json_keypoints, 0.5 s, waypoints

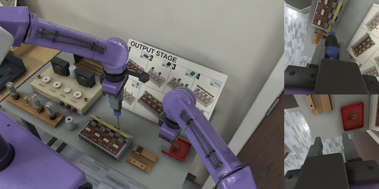R 429 -221 974, 0 0 -100, 100 2 0, 46. L 415 -14 1051, 0 0 -100, 97 25 0, 29. Base. Camera 10 -355 1709, 55 33 -76, 56 -83 4
{"right": {"points": [428.7, -221.1, 1093.5, 395.6, -221.8, 973.6, 461.6, -220.2, 973.5]}, "left": {"points": [415.3, -13.9, 1170.7, 438.3, -8.2, 1050.6, 391.3, -20.5, 1050.8]}, "base": [0.0, 0.0, 0.000]}

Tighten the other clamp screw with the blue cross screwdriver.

{"right": {"points": [428.6, -221.5, 1093.5, 395.5, -222.0, 973.5, 461.5, -220.4, 973.5]}, "left": {"points": [415.2, -16.5, 1170.8, 424.2, -12.7, 1050.8, 405.9, -20.9, 1050.8]}, "base": [0.1, -0.1, 0.000]}
